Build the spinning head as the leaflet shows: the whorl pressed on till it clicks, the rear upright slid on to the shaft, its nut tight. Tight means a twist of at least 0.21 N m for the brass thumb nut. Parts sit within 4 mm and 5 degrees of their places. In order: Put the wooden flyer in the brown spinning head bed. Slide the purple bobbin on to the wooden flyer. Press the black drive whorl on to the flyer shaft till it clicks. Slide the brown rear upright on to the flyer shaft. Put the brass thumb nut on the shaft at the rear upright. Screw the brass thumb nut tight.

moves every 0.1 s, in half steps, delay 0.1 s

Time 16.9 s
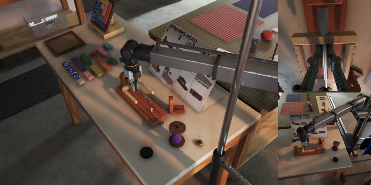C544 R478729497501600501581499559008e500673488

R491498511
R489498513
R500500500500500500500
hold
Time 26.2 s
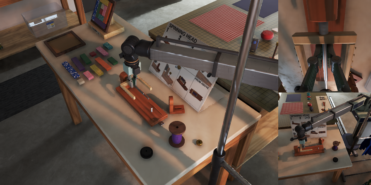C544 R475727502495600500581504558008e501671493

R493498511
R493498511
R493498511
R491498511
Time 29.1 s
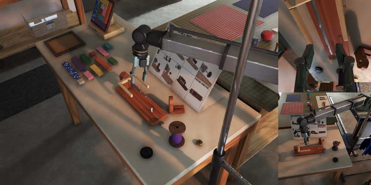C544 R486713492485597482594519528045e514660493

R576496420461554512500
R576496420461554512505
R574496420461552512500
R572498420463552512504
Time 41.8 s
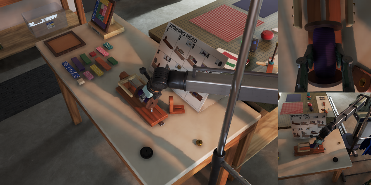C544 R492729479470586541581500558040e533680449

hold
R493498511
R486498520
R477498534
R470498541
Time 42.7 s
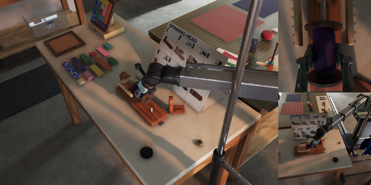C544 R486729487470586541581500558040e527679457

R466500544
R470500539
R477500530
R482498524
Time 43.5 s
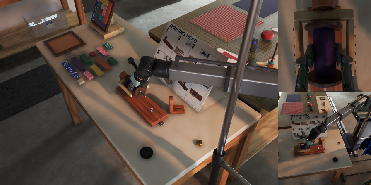C544 R478728498471586541581500558040e518679467

hold
hold
R500500500500500500514
R500500500500500500511
hold
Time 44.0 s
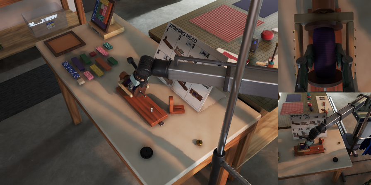C544 R478728499470586541581500558040e518679468

hold
R500498498
R505486493
R513470485500500500505
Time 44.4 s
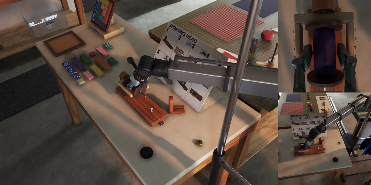C544 R478728499470586541581500558051e518679468

R521444474500498500500
R528426459500494498508
R526422441499476494500
R521426426501458492500
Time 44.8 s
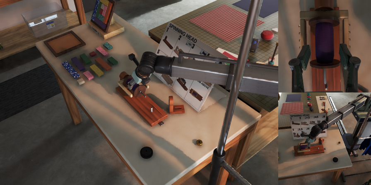C544 R481719494470586541580500560059e521673464

R515448414501440488500
R513466406501430488504
R512484404501426486500
R512492404501426486500
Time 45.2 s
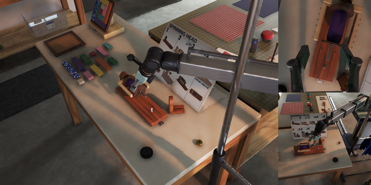C544 R484711480464588530556495582063e527663457

R510496404501426486500
R508498405501424486504
R510500404501424486500
R513500406501424488500
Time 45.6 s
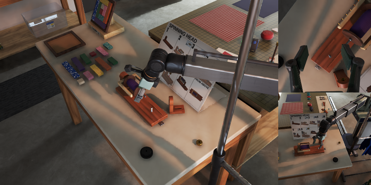C544 R485710464462591515517491598067e531661451

R515502406501424486500
R513502406501424486504
R513504406501424486500
R513506408501426486500
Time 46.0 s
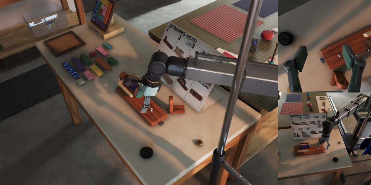C544 R488710449466594500473491596071e531659445

R513514406501426486500
R510526404501426486503
R513546406501424486500
R513564410501426486500
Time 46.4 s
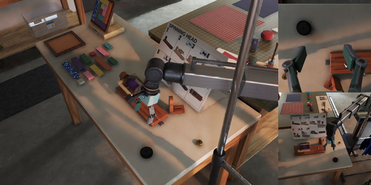C544 R489713434476596488436494576074e528660437

R514582424501436488500
R512588440501448490500
R510582457499464494500
R505562471500476496505
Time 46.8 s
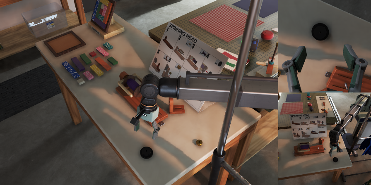C544 R492726422488598482413498549074e523670429

R502538484
R501518492500494498500
R502506498500498500497
hold
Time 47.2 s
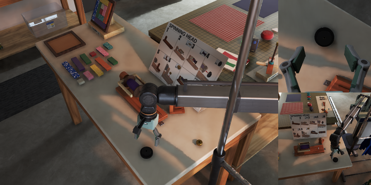C544 R492732419491598481409500542079e522677427

R500500500500500500500
hold
hold
hold
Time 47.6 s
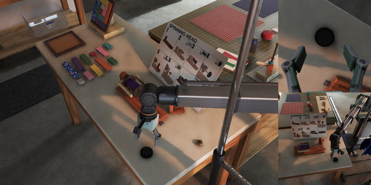C544 R492732419491598481409500542076e522677427

R498512496
R495524492500500500496
R493544487
R490556485500500500494
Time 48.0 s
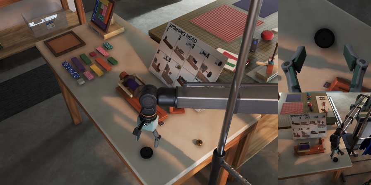C544 R492735418491598481409500542075e522678426

R493560487
R495558490
R498550496
R498538500
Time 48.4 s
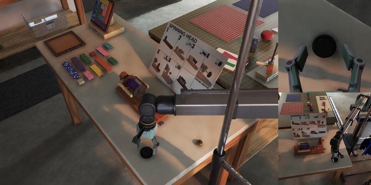C544 R490744416491598481409500542070e520686424

R500526502
R500512502500500500503
R500504500500500500503
R500500500500500500503
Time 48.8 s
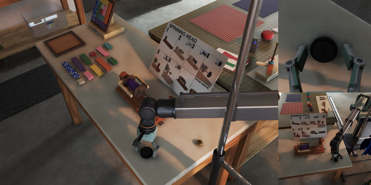C544 R490748416491598481409500542070e520691424

R500500500500500500460
R500500500500500500460
R500500500500500500460
R500500500500500500460
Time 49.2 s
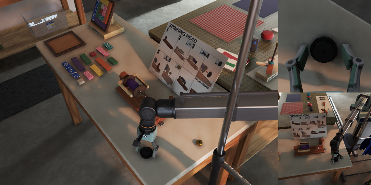C544 R490748416491598481409500542058e520691424

R500500500500500500490
R500500500500500500490
R500500500500500500490
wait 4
R500482500
R500464502502500500500
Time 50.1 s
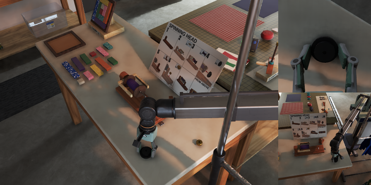C544 R490748416491598481409500542055e520691424

R503440514512494501500
R505432526524488502500
R506440540537482504500
R507456550543480504500
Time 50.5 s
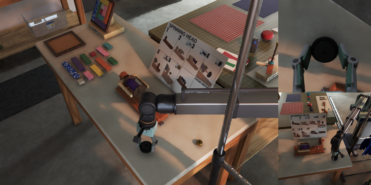C544 R491739418491599488408496538055e520684423

R510476555547478505500
R508486558549476505500
R508490558549476505500
R508492558549476505500
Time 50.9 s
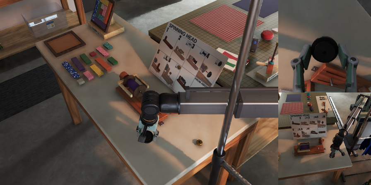C544 R492735427488599513404485523055e523679419

R510492557549476505500
R510490555549476505500
R510490555551476505500
R508490556551476505500
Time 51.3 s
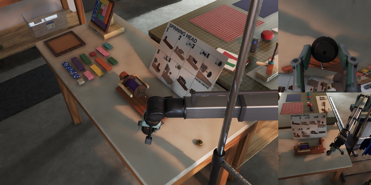C544 R494733437482591537402479505055e528681415

R507490554549476505500
R507490554549476505500
R507488554549476505500
R508488556549476505500
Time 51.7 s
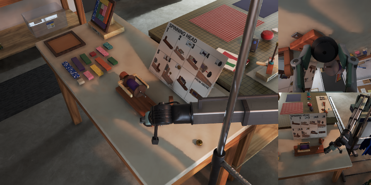C544 R495732446473577557404478485055e534686412

R508490556549476505500
R508490556549476505500
R509490553549476505500
R509492551549476505500
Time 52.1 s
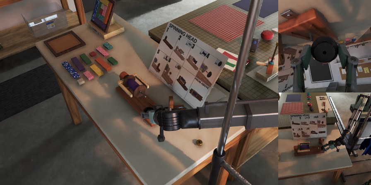C544 R496730455463559572407482467055e541693413

R509490551549476505500
R507490552549476505500
R504490556549478505500
R500494558547478505500
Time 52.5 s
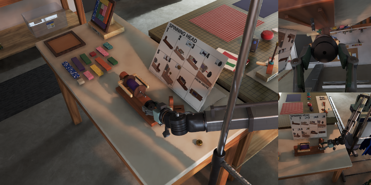C544 R497728463451536579413491451055e549702416

R491502555535484505500
R485510546520488502500
R487510531
R492506517504498500500
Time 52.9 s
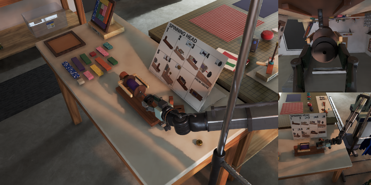C544 R496729472443520580418499442055e553711423

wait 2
R500500500
hold
R498500502
R497500506
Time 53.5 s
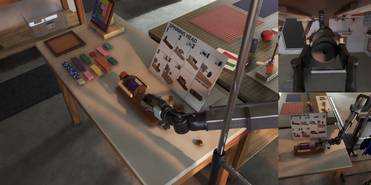C544 R495729473443520580419500442055e552713425

R495498509498502500500
R493498511
R493498511
R493500513
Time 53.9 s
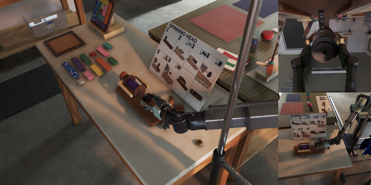C544 R495729474443520580418499442055e551712426

R493502511
R491500511
R491500509
R491498511
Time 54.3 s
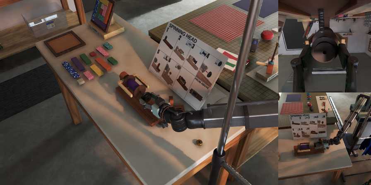C544 R493729476444520580418499443055e549712428

R493498511
R491498513
R491498511
R491500511
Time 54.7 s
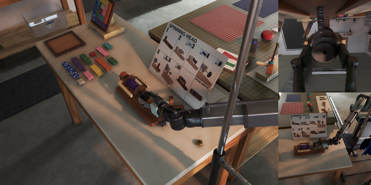C544 R492729478444520580418499443055e548712429

R493500511
R493500513
R491500513
R491500513
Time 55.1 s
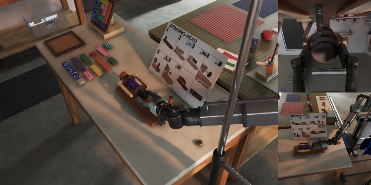C544 R491729480444520580418499442055e547712431

R491500511
R493498511
R493498511
R493498511
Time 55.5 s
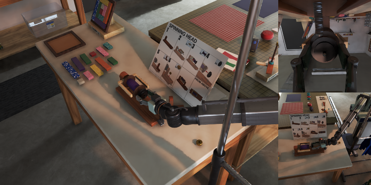C544 R489729482444520580418499442055e545712433

R493500511
R491500511
R493500509
hold
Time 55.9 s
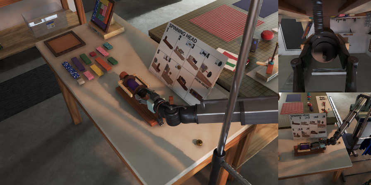C544 R488729484444520580418499443055e544712434

hold
hold
R500500500500500500500
hold
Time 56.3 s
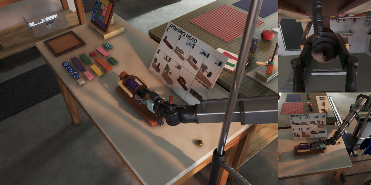C544 R488729484443521580418499442055e544712434

hold
hold
R500500502500500500515
hold
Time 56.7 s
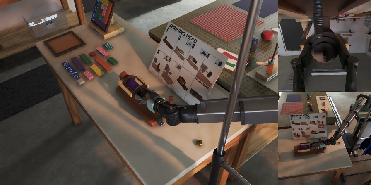C544 R488729484443521580418499442055e544712434

hold
R498500500
hold
hold
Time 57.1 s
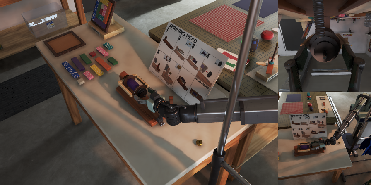C544 R488729484443521580418499442070e544712435

R502496498
R505484493
R513466485500502500500
R524446475496506502500
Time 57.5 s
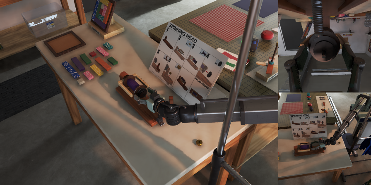C544 R488728484443521580418499442070e544711434

R531440471490514505500
R536450476479526510500
R535468486471536513500
R531484493466542518500
